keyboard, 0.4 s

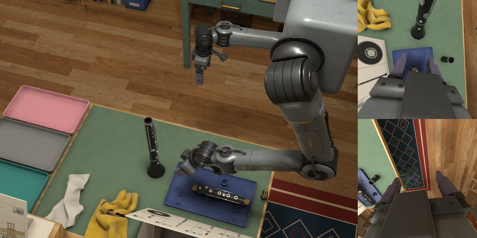R 53 1382 1231, 0 100 0, 31 0 95, 94. L -35 1433 816, -41 87 28, 55 -1 83, 54. Base. Camera 1592, -3 81 58, 100 4 0

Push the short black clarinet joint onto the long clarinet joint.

L> d46 f7 s17 k8 q5 l13
